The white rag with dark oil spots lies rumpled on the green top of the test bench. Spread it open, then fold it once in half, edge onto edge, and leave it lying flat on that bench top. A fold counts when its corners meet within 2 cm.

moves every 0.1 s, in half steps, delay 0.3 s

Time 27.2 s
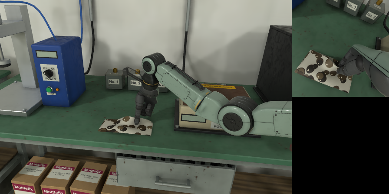C525 R494625457471586459518547586000t516549650i522563651m508554576r486552568e572584399

R500496500t504500499i500502500m500499505r501498504
R500494500t504485499i498517500m500500507r500499507
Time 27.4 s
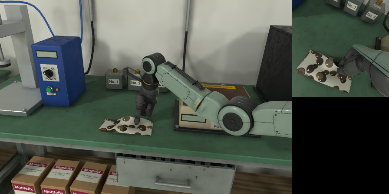C525 R494625457471586459518547586000t516549650i522563651m508554576r486552568e572584399

R500492500t503478499i497522500m500498510r500498510
R501490506i497521499m500499509r500498508
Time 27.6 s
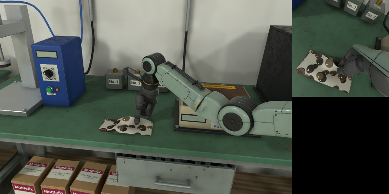C525 R494625457471586459518547586000t516548650i522563651m508554576r486552568e572584399

R502488511t500490500i498510499
R504488515508502499500t500498500i499505499
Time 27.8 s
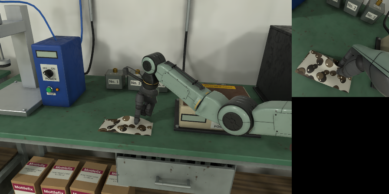C525 R494625457471586459518547586000t518544649i522567651m508553580r486550572e572584399

R506484519520502497500i500500499
R506480519528500495500
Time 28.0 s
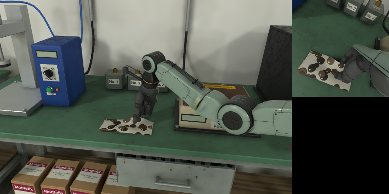C525 R494623458471586459518547586020t519529649i520582651m508552587r486549578e572583399

R503472517532498493500
R500458507532500489500
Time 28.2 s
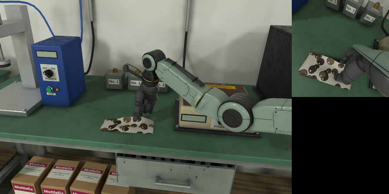C525 R494622460471588461519545587024t519526649i519586650m508552589r486548579e572582400

R498446499531500487500
R496436488531498487500
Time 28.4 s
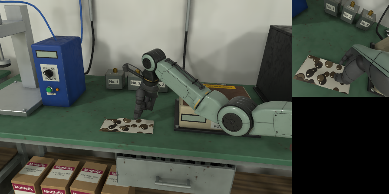C525 R495620463472592471520535591024t519526649i520586649m508552589r486548579e572585398

R497434480532500486500
R495440479528500488500
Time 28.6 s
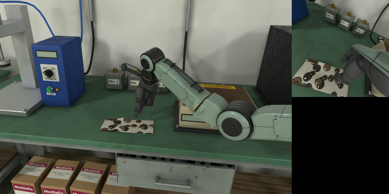C525 R496616464476595482521523595023t519527649i520586649m508552589r486548579e570587395

R494452481521500491500
R498472489512500494500
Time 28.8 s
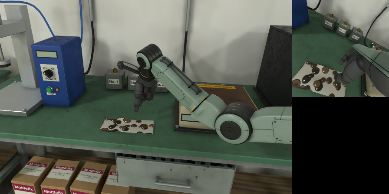C525 R496609464481598493521511597023t519527649i520586649m508552589r486548579e568587392

hold
hold
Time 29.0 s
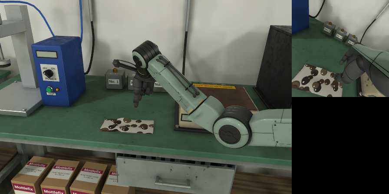C525 R495602462485599504521499598023t519527649i520586649m508552589r486548579e565587388

hold
hold
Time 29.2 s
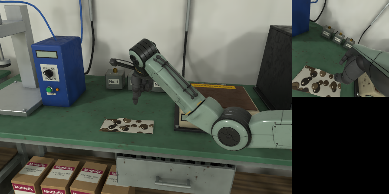C525 R495599461488599509521493598023t519527649i520586649m508552589r486548579e564587386

hold
hold
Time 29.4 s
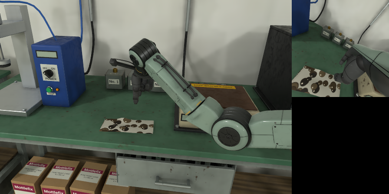C525 R495599461488599509521493598023t519527649i520586649m508552589r486548579e564587386

hold
hold
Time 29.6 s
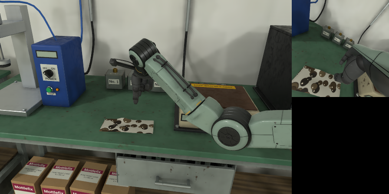C525 R495599461488599509521493598023t519527649i520586649m508552589r486548579e564587386

hold
hold
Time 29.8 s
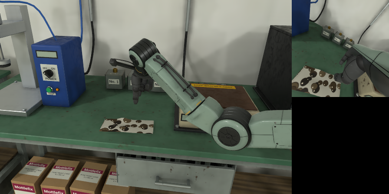C525 R495599461488599509521493598023t519527649i520586649m508552589r486548579e564587386

hold
hold
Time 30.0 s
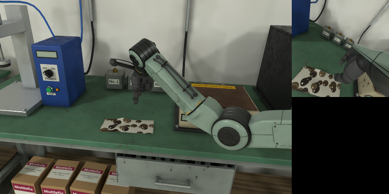C525 R495599461488599509521493598023t519527649i520586649m508552589r486548579e564587386

hold
hold
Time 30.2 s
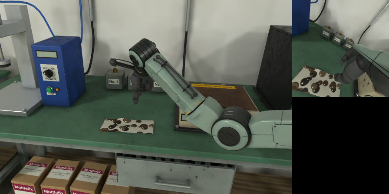C525 R495599461488599509521493598023t519527649i520586649m508552589r486548579e564587386

done
